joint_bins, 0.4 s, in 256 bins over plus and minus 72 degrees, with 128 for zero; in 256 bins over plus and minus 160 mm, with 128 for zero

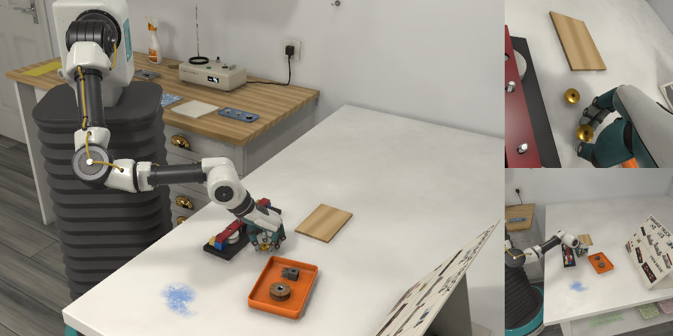R joints 0 42 93 46 -55 -6, 446 -446 15, 0 0 -100, 99 13 0, 18, tips 16 29 124, 24 62 125, 7 62 125, -10 40 62, -21 39 56. Torso joints 443. Base. Camera 364 -1542 825, 4 88 -47, 100 -4 1

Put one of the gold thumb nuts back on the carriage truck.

127 131 131 129 127 131 8 128 128 128 128 128 128 128 128 128 128 128 126 128 128 127 128 128 128 128
